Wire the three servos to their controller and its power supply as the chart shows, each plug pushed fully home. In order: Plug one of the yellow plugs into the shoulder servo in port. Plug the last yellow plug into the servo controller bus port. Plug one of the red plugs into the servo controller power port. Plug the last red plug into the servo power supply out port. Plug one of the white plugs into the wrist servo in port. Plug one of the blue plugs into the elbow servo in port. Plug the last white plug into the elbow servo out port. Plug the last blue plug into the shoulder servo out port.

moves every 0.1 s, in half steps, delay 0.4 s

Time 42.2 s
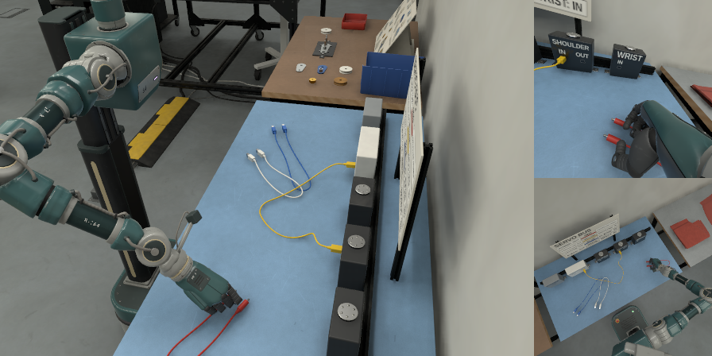C539 R470706397523593529579500438010t518530606i518564607m506544574r490540566l479539559e373612401

R498510504r500500501
hold
Rt500498502
Rt500498502
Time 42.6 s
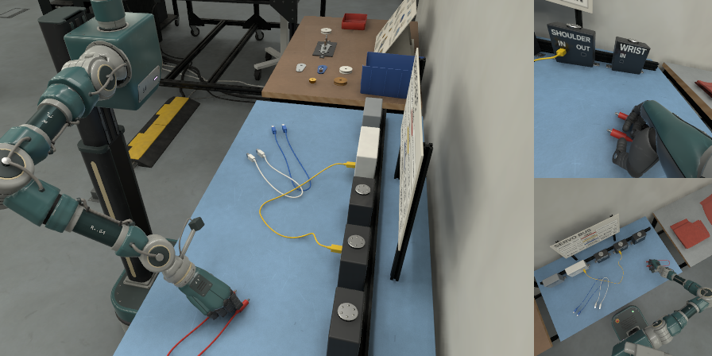C539 R470711398523593529579500438004t518533605i518560606m506543573r490540565l479539559e374616402

R497504503i500502501
Rt500497502
R498502504t499503501i500496501
R503502506
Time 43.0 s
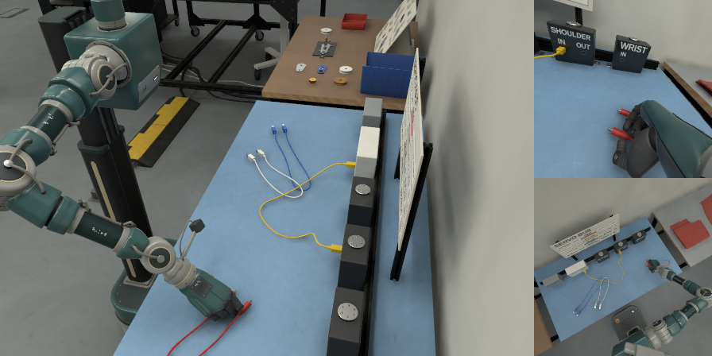C539 R470712398523593529579500438007t518532605i518563607m506543574r490540566l479539559e374617402

R504502507i501495500
Rt500503500i501495500
Rt500498500i500499499
Rt501504498i501494497m500500499r500500499l500500499
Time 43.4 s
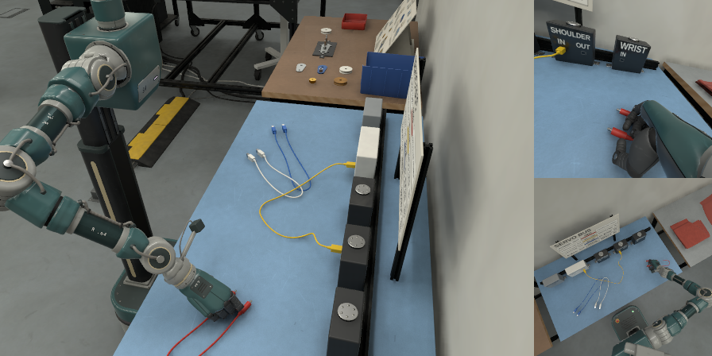C539 R470712398523593529579500438006t518532606i518562608m506543574r490540566l479539559e374617402

Rt502510494i502489493m500500497r500500497l501500497
Rt502515492i503486491
Rm500500497r500500497
Rt502515493i503486493m500500497r500500497l501500498
